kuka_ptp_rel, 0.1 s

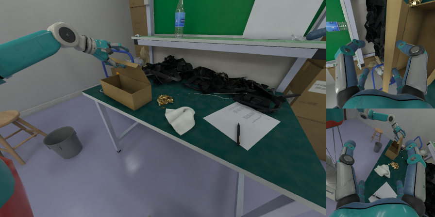R joints 45 24 -11 93 102 -90 64, 445 -68 373, -22 91 -35, 93 9 -35, 126, tips 0 -73 123, 72 0 123, 0 72 123, -72 0 123. L joints 1 51 14 100 59 -43 37, 526 538 244, 90 -7 -44, -37 -68 -64, 89, tips 0 51 123, 51 0 123, 0 -51 123, -51 0 123. Torso joints 505. Camera 150 47 354, 68 44 -59, 54 -84 0

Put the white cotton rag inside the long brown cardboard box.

R: PTP_REL {A1 0.03, A2 0.00, A3 0.01, A4 -0.21, A5 0.03, A6 -0.05, A7 -0.14}
L: PTP_REL {A1 2.17, A2 -0.24, A3 -1.19, A4 -1.77, A5 -0.58, A6 -0.07, A7 -0.10}
L: GRIP(88.4)
